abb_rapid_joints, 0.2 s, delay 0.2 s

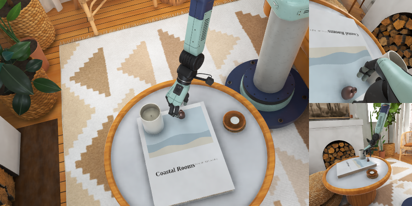R joints -10 79 11 84 -26 -17 -4, 561 237 488, 0 0 -100, 77 64 0, 49, tips 15 14 124, 24 79 125, 6 79 126, -10 40 66, -22 39 60. Camera 661 868 1581, 0 -53 -85, -97 21 -13
MoveAbsJ [-10.0,79.2,10.8,84.0,-25.5,-17.3,-4.3], vmax, fine, tool0;
g_MoveTo 49.5;
Set_thumb [15.1,14.4,124.3];
Set_index [23.6,79.0,125.2];
Set_middle [6.2,78.7,125.6];
Set_ring [-9.8,40.1,65.9];
Set_little [-21.6,38.7,59.8];

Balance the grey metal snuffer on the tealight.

MoveAbsJ [-10.2,81.2,10.6,82.5,-25.5,-17.8,-4.4], vmax, fine, tool0;
Set_thumb [15.3,14.7,124.3];
Set_index [23.6,78.9,125.2];
Set_ring [-9.8,40.0,65.8];
Set_little [-21.4,38.6,59.9];
